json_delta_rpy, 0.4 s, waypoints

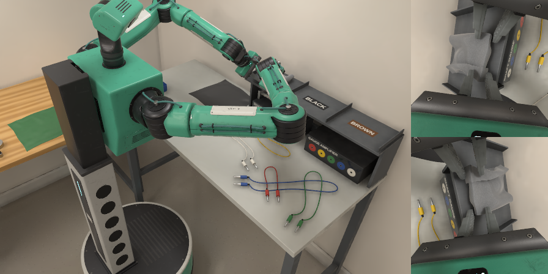R 674 -223 1079, 64 27 -72, 75 -2 66, 24. L 674 -138 1081, 63 -28 -72, -75 0 -66, 24. Base. Camera -406 -1060 1891, 49 59 -64, 77 -64 0

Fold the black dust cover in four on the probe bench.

{"right": {"position": {"x": -20.3, "y": 0.0, "z": 11.7}, "rotation": {"roll": -0.3, "pitch": 0.7, "yaw": 0.0}}, "left": {"position": {"x": -21.0, "y": 6.0, "z": 10.1}, "rotation": {"roll": 0.0, "pitch": 0.3, "yaw": 0.2}}, "base": {"forward": 0.1, "left": 0.0, "turn_left": 0.0}}
